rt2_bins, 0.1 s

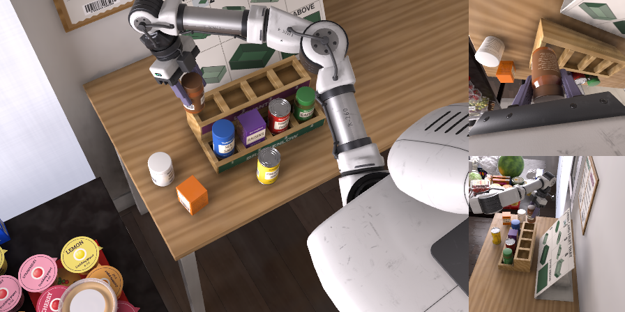R 741 84 999, -39 -18 -90, 42 -91 0, 51. Base. Camera 71 437 2067, 39 -27 -88, -57 -82 0

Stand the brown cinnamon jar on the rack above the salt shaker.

0 127 126 129 129 129 115 152 128 128 128
